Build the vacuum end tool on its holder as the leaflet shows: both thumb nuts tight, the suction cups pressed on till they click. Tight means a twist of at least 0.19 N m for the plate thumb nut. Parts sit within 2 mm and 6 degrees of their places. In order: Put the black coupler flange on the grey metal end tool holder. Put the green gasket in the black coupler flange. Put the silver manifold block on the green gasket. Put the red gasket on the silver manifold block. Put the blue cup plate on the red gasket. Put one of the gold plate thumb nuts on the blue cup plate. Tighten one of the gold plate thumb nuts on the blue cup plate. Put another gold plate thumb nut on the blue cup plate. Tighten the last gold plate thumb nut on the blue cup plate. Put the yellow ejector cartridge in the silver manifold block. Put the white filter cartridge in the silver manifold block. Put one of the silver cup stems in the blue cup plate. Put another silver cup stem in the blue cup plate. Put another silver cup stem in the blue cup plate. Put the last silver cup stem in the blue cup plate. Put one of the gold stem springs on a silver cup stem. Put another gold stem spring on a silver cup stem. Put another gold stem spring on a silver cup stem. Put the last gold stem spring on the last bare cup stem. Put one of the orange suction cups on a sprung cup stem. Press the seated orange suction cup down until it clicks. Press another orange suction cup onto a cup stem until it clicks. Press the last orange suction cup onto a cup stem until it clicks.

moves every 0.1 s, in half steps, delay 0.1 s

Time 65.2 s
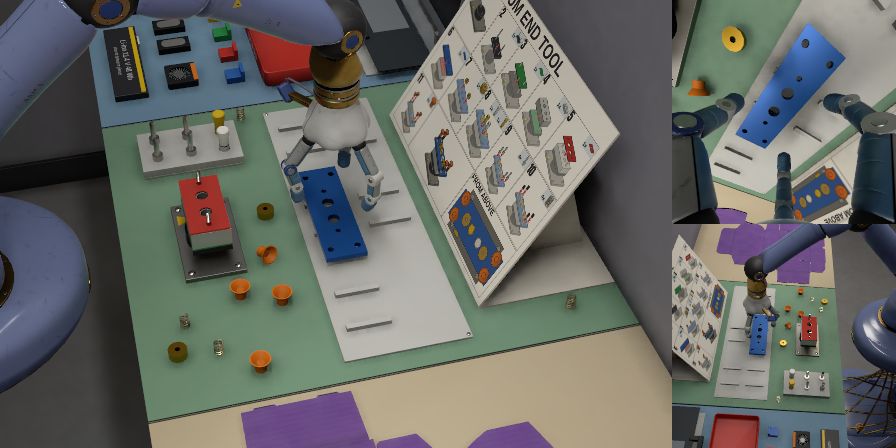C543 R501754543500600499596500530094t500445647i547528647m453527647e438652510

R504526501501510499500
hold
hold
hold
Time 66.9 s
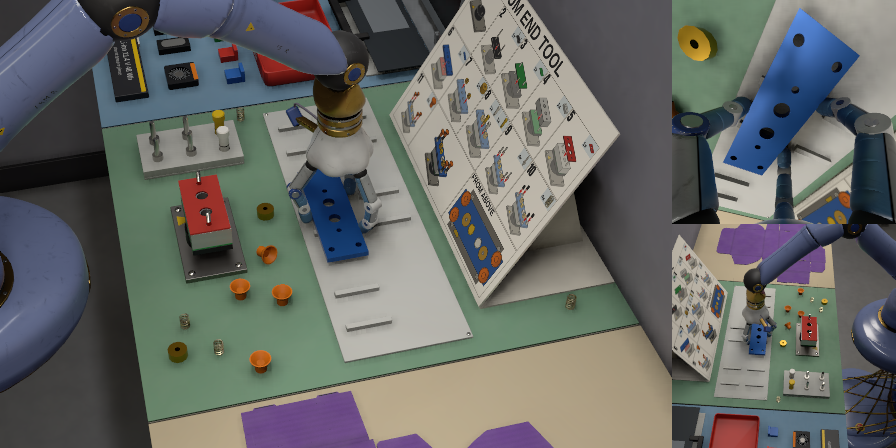C543 R502765544501600500597499524076t500452647i539523647m461523647e442657512

Rt500508499i495495499m505495499
Rt500516497i491492497m510492497
Rt500519496i485489495m515489495
Ri487489496m513489496
Rt500520496i489487496m511487496
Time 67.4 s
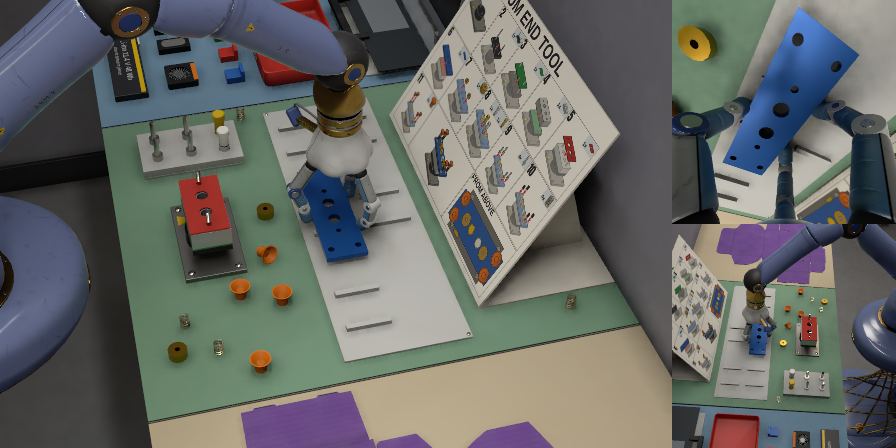C543 R502765544501600500597499524067t500453647i533522646m468522646e442657512

Rt500518497i493487497m507486497
Ri494486498m506485497
R500496500
R497478500i495486497
R493456499i496486497m505485497e485478486
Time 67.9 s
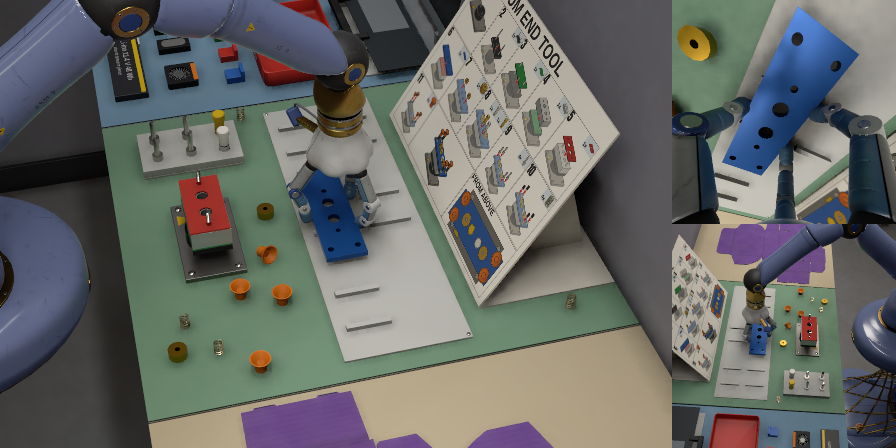C543 R502765544500600500597499524064t500452647i530521646m470520645e442657512

R476440497
R457430491
R437436486t500520496i497486497m504486497
R423448481
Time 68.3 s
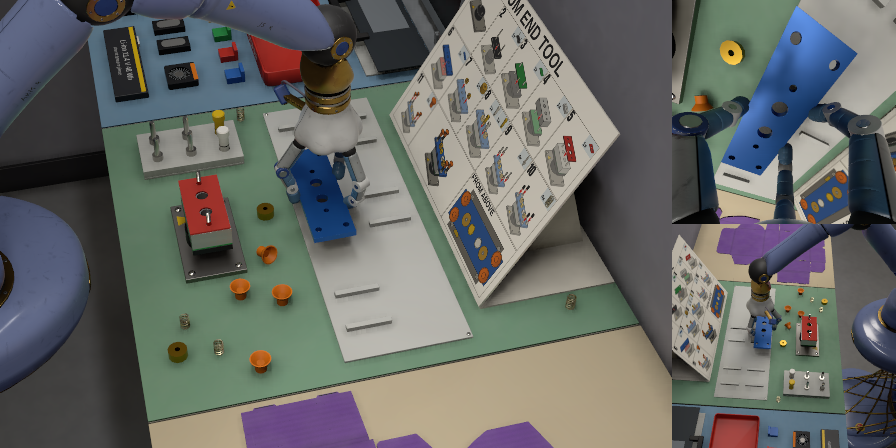C543 R495751543501600500597499523064t500451647i530520646m470519645e431645507

R416458480i498486497m502485497
R413464480
R411468478
R411472478
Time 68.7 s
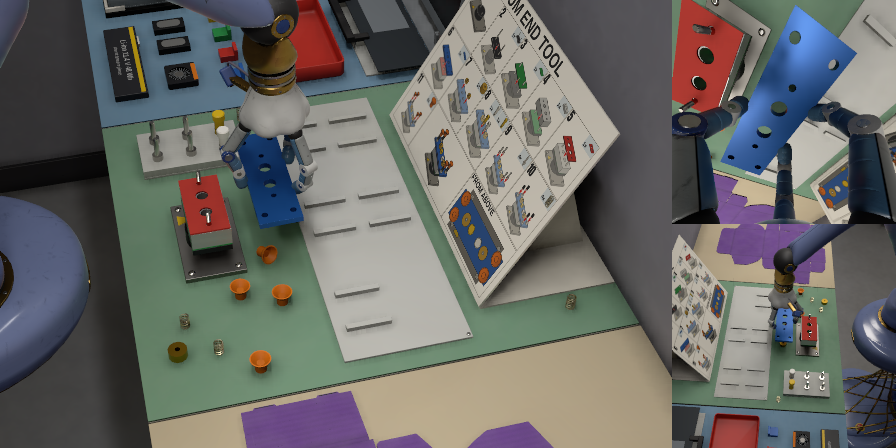C543 R476742538502600501597498523064t500450647i530519645m469518645e414634504

R420480481
R434492486
R459508492
R483520498
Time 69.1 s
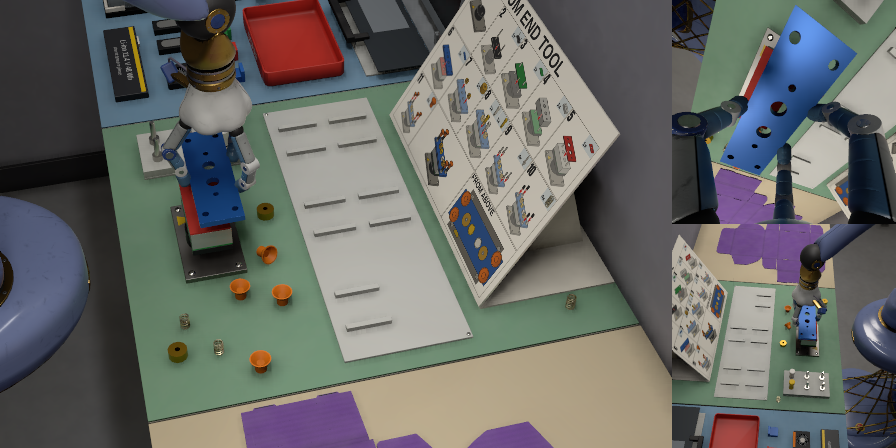C543 R460739535502600500597498524064t500450647i530519645m469518645e402629502

R497514500
R500504500i499487498m503487498
hold
hold
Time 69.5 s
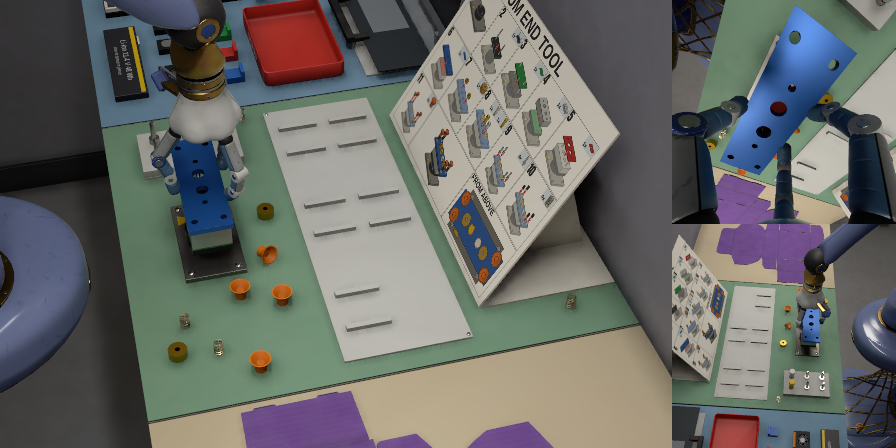C543 R459742535501600500597499524064t500450647i530519645m469518645e403629502

R504504498499500501500
R506510500499500504500
R504512501
R501512501500500500500
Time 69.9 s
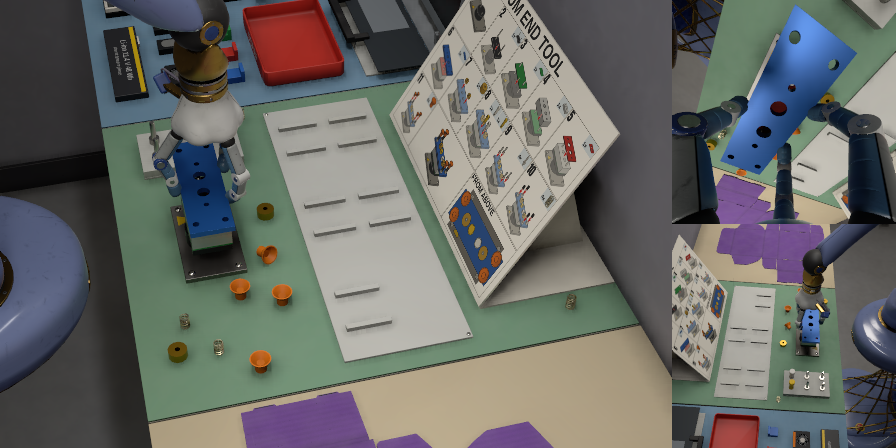C543 R459743534499600500597501524064t500450647i530519645m470518646e405630503

hold
hold
hold
R501500499
R501506499
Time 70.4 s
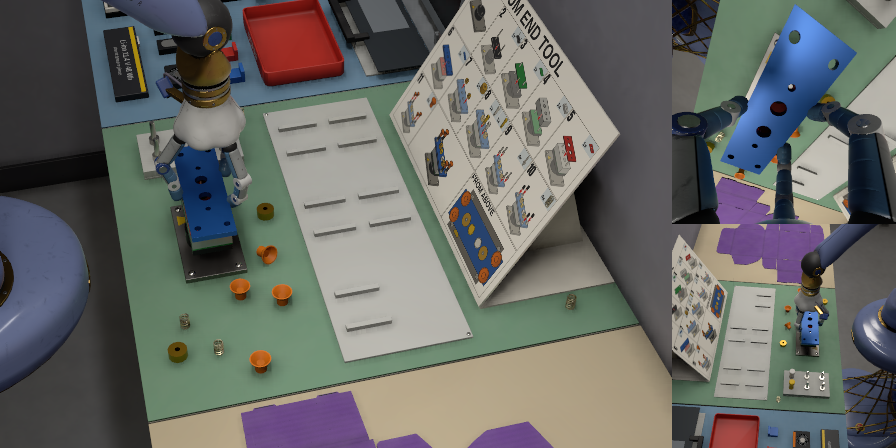C543 R460745535499600500597501524064t500450647i530518645m470518646e406631503

R500520500
R499528501
R499520501
R499508499t500517498i497494499m504494499
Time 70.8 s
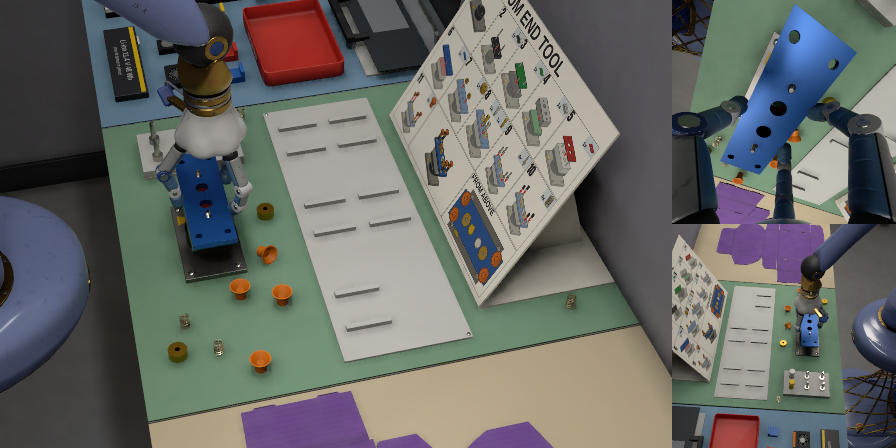C543 R460749535499600500597501523064t500450647i530518645m470518646e409632504

Rt500506500i500497500m501497500
R501498499t500499500i501500500m499500500
Rt500498500i502500500m498500500
R500498500t500498500m497500500
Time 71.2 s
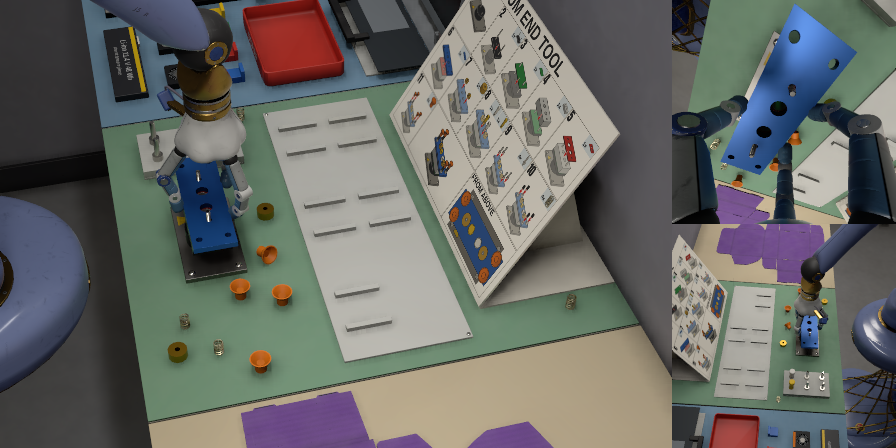C543 R460750534499600500597501523066t500449647i530519646m470519646e409632504

Rt500498500i503501500m497501500
Rt500495500i507504500m493503500
Rt500493499i516508500m485508500
Rt500495500i513507501m487507501
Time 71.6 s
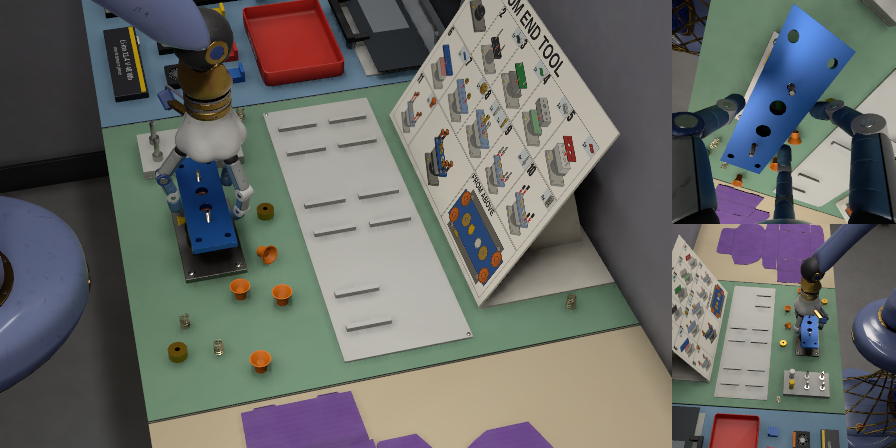C543 R460750535499600500597501524075t500445647i535521646m465521646e409632504

Rt500499500i509504501
R500498500t500505500i498498500m502498500
R500484500t500510500i491494500m509494500
R501466501500496500500t500514500i490494500m510494500
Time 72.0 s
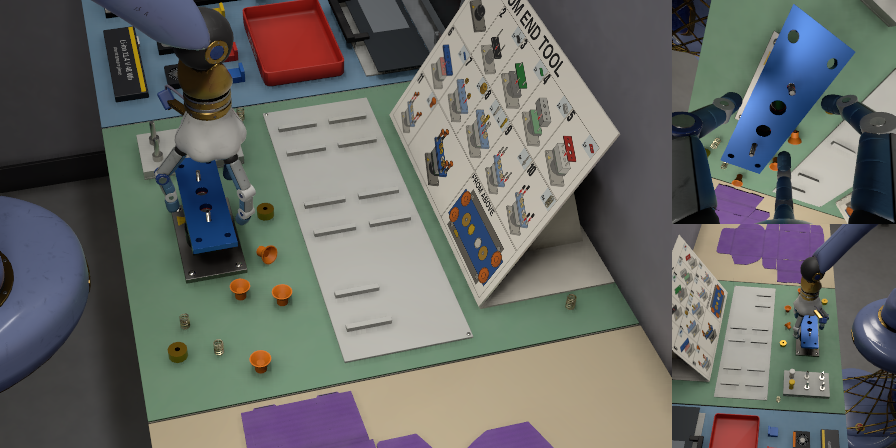C543 R460749535499600500597501524089t500444647i544525646m456525647e409632504

R506462505500486500500t500512500i489494500m510494500
R513468509500476500500t500512500i490494500m511494500
R523478513500470500500t500512500i490494500m511494500
R529488519500468500500t500512500i490494500m510494500
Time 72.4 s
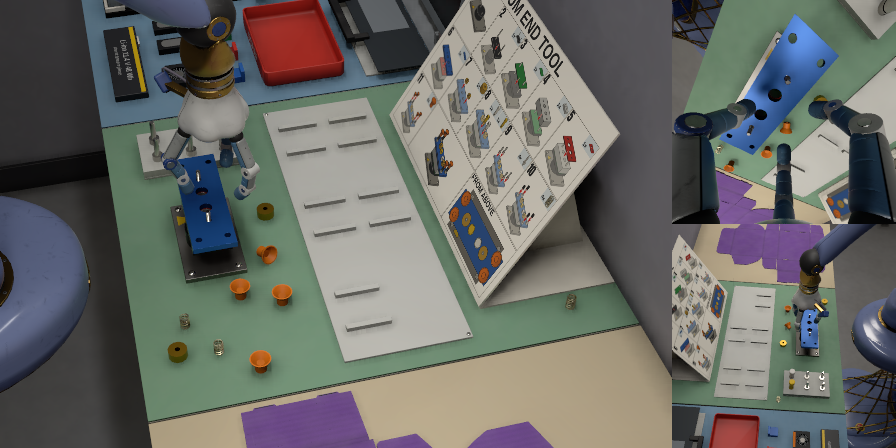C543 R463741537500600500592501539056t500461647i530517646m470517647e407631503

R532496521500470500500t500512500i496498500m505497500
R528502520500472500500t500505500i496498500m504498500
R526510519500470500500t500505500i497499500
R528516520501468499500t500503499i494497499m506497498
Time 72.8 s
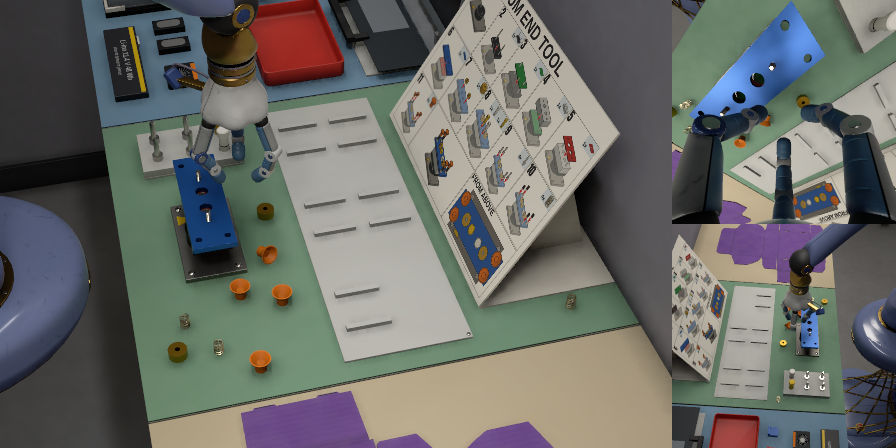C543 R469742541499600499580501560040t500471647i524514647m476514647e414634504

R525524520503468500500t500501500i499500500m501499500
R518530516501466499500t500501500i500499500
R513536512501466499500i501500501m498501501
R512538511501466499500i501500500
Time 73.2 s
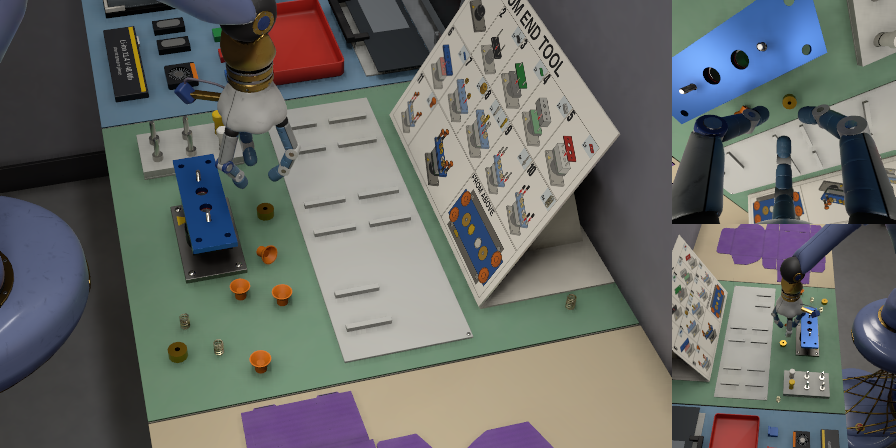C543 R473747545499600500565500576036t500473646i522513646m478513647e420637505

R507538507500466500500
R504538504500466500500
R503538503501474499500
R503538503501480499500e525520496
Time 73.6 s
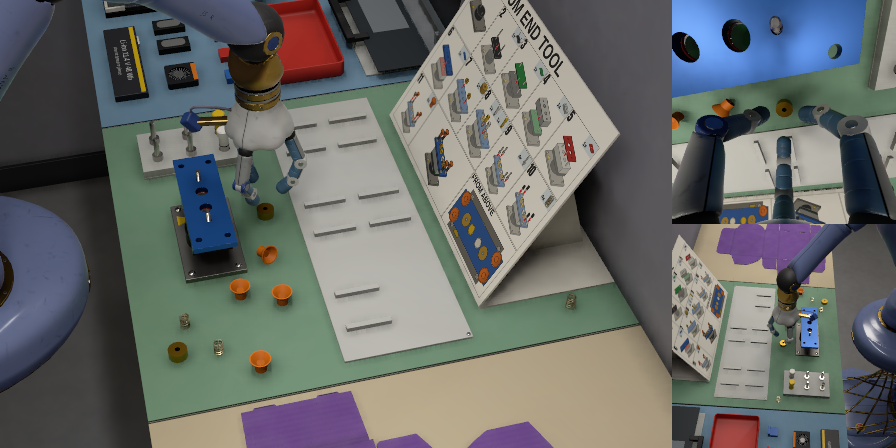C543 R475757546499600500541500591037t500474647i523513646m477513647e428642506

R501526501
R500508500500496500500
hold
hold
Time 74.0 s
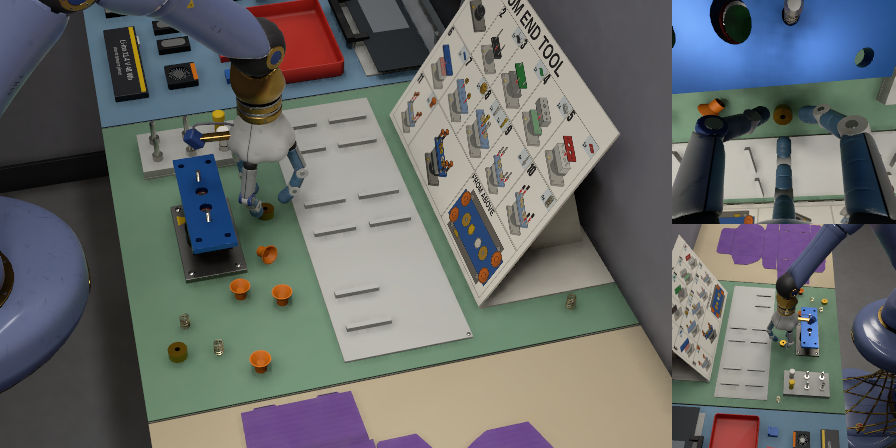C543 R475761546499600500536500593037t500474647i523513646m477513647e430644505

R501510499501502499500
R501520496
R500522497
R499518499
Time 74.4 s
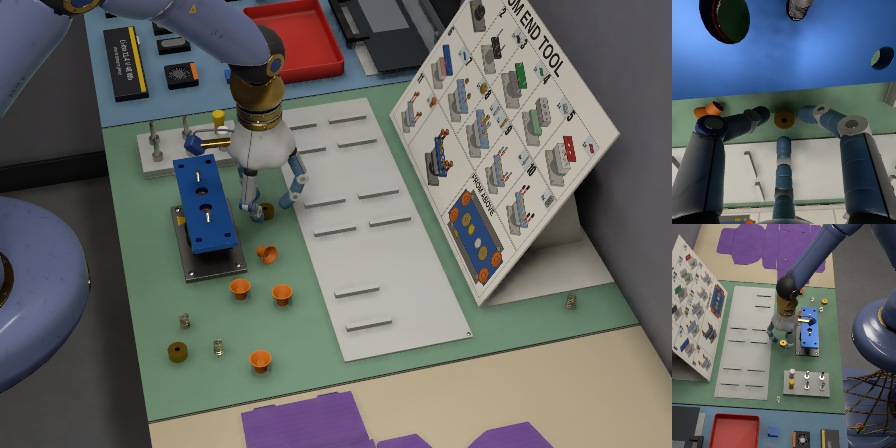C543 R475764546500600501537499593037t500474647i523513646m477513647e432646505

hold
R499502501
hold
R500500500t500505500i496498500m505497500
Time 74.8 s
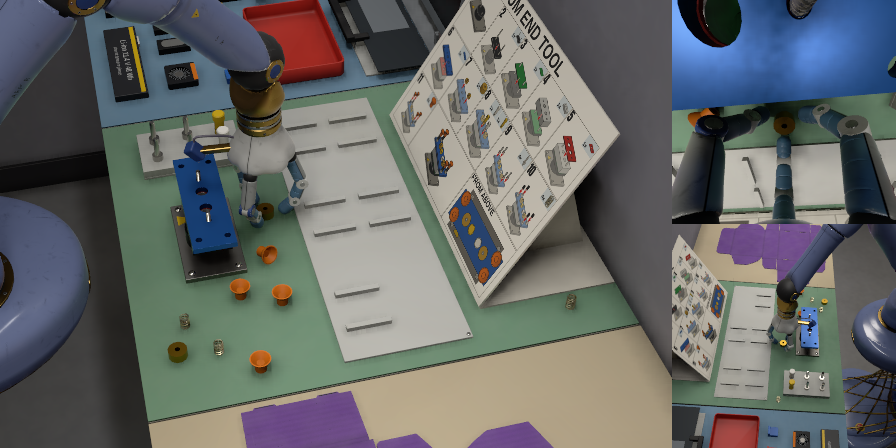C543 R475765546500600501537499593037t500474647i523513646m477513647e432646506

Rt500510500i491495500
Rt500505500m505497500
Rt500505500i496498500m505497500
Rt500501499m502499499
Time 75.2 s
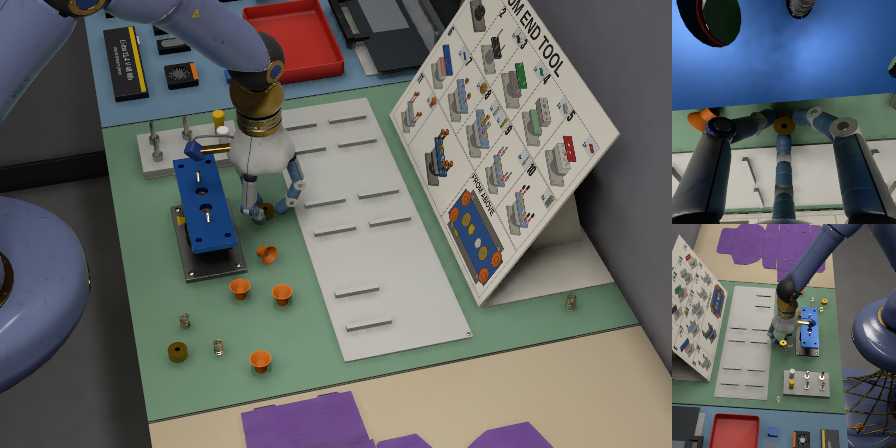C543 R475765546500600501537499593023t500481647i516509647m482510647e432646506

Rt500505498i495497497m506497497
Rt500508497i490494495m510494495
Rt500509496i488493494m511493494
Ri490494495m510494495
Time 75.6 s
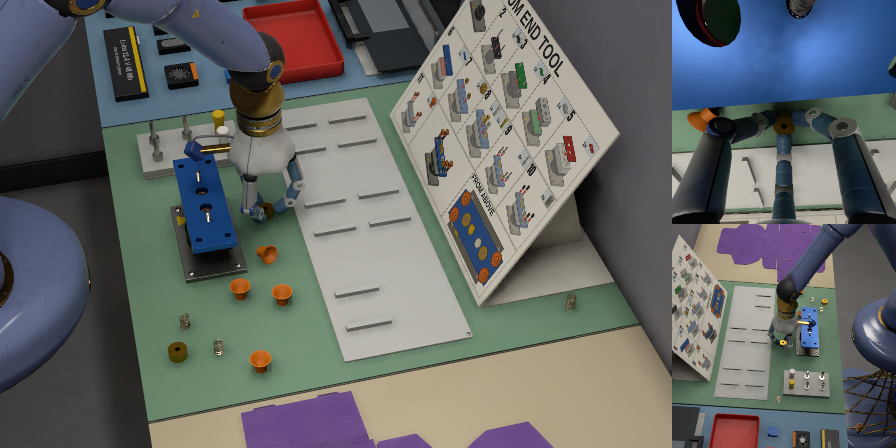C543 R475765546500600501537499593020t500483646i515509646m484509646e432646506

hold
hold
R499478499500492500500
R497456497500484500500
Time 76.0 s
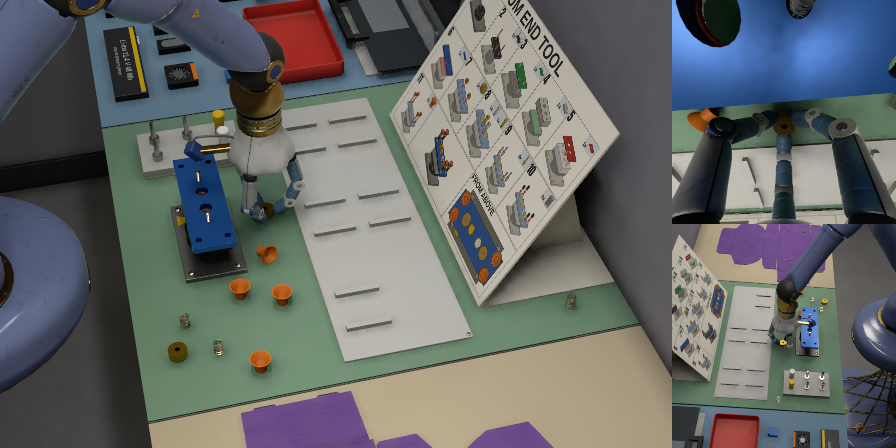C543 R475765546500600501536499593019t500483646i515509646m484509646e432646506

R493448490500476500500
R488448484500468500500i489494494m511494494
R483448477500464500500t500510496i488493494m512493494
R479450473499462501500t500511495i486492492m514492493
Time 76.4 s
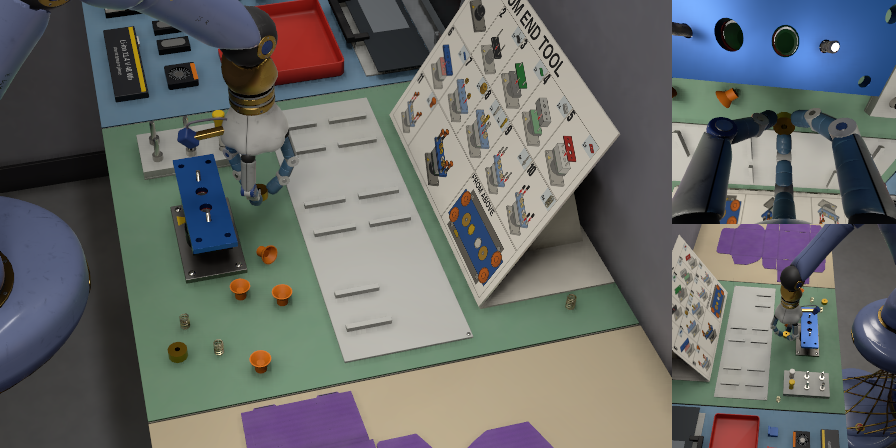C543 R473753543500600501516499599019t500483646i515509646m484509646e426641501

R476454467499462501500i486491492
R473458464499462501500
R472460463500464500500
R473464462499464501500
